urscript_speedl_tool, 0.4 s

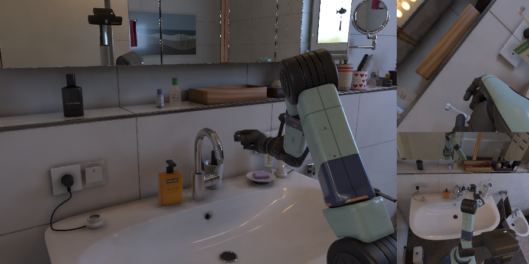R 122 287 1146, -97 0 23, 23 0 97, 16, tips 17 25 106, 17 68 108, 6 44 74, -10 41 65, -22 40 58. Camera 501, 0 23 97, 100 0 0

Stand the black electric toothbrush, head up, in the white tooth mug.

speedl(in_tool([0.015, -0.008, -0.022, 0.00, 0.00, 0.00]), a=5)
rq_move(213)
set_thumb([0.000, 0.000, 0.000])
set_index([0.000, 0.000, 0.000])
set_middle([0.000, 0.000, 0.000])
set_ring([0.000, 0.000, 0.000])
set_little([-0.001, -0.003, 0.002])
